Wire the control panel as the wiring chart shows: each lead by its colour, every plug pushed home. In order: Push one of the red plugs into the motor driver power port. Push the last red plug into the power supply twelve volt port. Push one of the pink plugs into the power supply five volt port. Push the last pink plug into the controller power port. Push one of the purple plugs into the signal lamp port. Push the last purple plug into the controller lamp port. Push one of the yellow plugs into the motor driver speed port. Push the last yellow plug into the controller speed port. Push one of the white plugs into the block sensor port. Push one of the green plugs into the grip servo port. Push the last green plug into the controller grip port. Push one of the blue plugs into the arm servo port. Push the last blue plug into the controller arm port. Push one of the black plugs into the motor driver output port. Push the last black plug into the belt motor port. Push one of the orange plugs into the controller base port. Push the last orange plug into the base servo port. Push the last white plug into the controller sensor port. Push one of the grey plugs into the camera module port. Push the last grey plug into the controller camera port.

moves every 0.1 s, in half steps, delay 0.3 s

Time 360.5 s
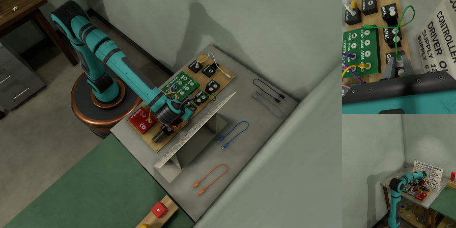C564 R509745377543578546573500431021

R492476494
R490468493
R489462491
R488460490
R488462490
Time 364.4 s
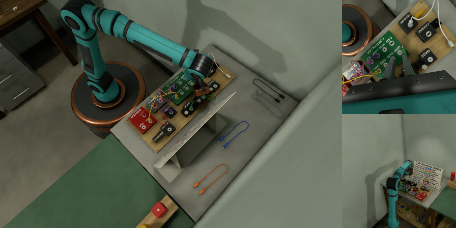C564 R513728412490592539595497531021

R508528517
R504526511
R499520506
R499516502
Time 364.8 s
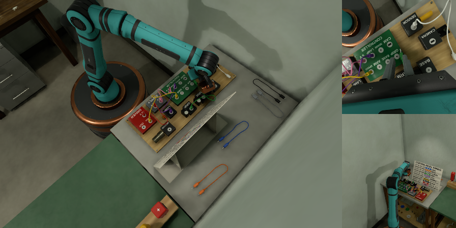C564 R515733416484592535590499544021

R499512502
R498508499
hold
hold
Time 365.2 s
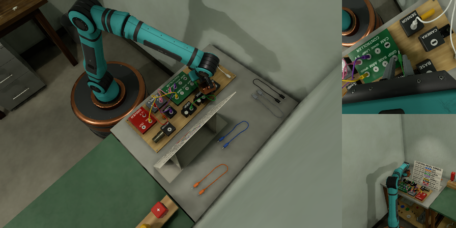C564 R516738418483592534589499545021

hold
R498502499
R498508499
R499516497
R499522497498500499500
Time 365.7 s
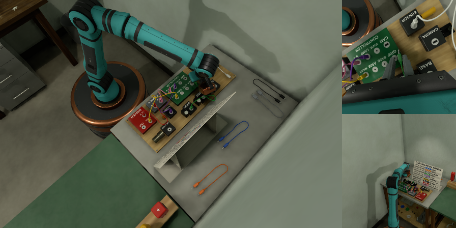C564 R516740418483592534589499545021

R501524498
R499522502
R496518503
R496514503
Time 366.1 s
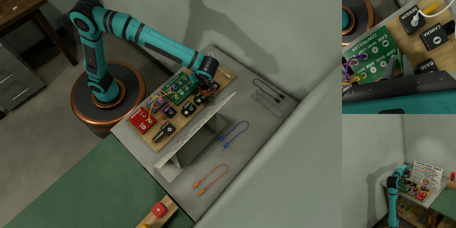C564 R516743417483593534589499545021

R496508503
hold
R497500501
hold
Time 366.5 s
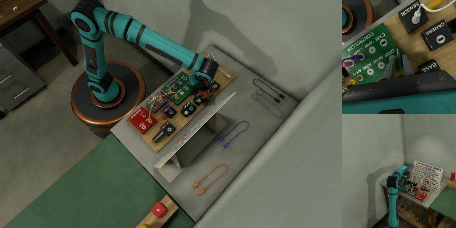C564 R516747418483593534589500545021

R497498501500500500479
hold
hold
hold
hold
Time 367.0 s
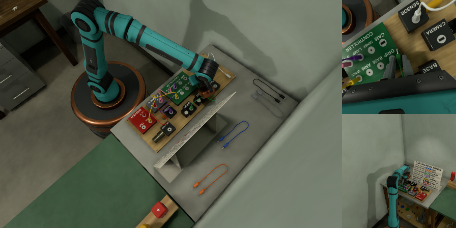C564 R516747418483593534589500545019

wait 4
R498494499
R497492501
R499490502
R499488502
R498486499497500501500
R496486498495502502500
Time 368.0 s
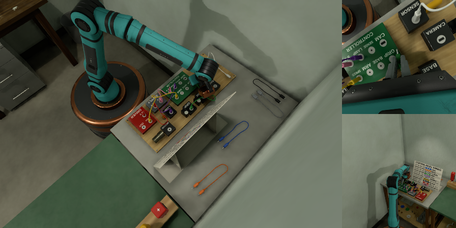C564 R516747418483593534589500545011

R496486498489502504500
R497486496482504504500
R497486496475504506500
R495486496471504506500
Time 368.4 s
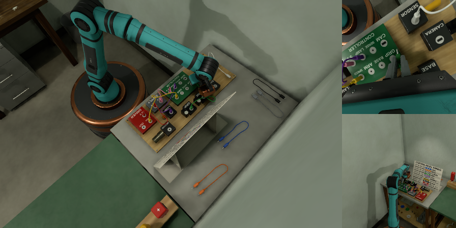C564 R516745418483593533589501545011

R496484494466504506500
R497484492463504505500
R497484492462504503500
R498484490461502500500
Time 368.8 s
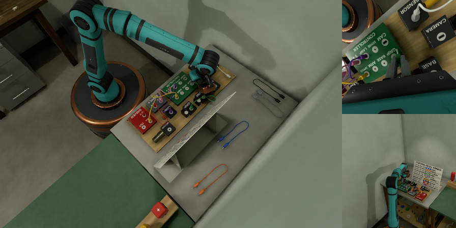C564 R516743417480596520590510542011

R497484490461502499500
R499486491462502498500
R499486491463500497500
R498484493462500493500
